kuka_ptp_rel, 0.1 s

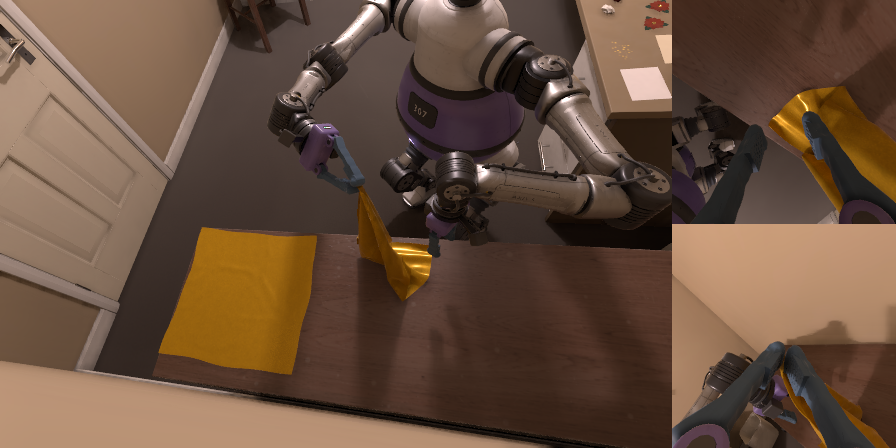R joints 89 -15 -48 40 -64 52 0, 577 250 1161, -1 100 -8, 61 -6 -79, 1. L joints 96 67 -80 111 90 -101 -36, 454 365 928, 11 7 -99, 98 17 12, 40. Torso joints 105. Camera 754 577 1688, -17 -47 -87, -79 60 -17

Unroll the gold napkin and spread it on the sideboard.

R: GRIP(0.0)
L: PTP_REL {A1 -0.93, A2 -0.88, A3 -0.50, A4 -0.01, A5 0.28, A6 0.41, A7 4.65}
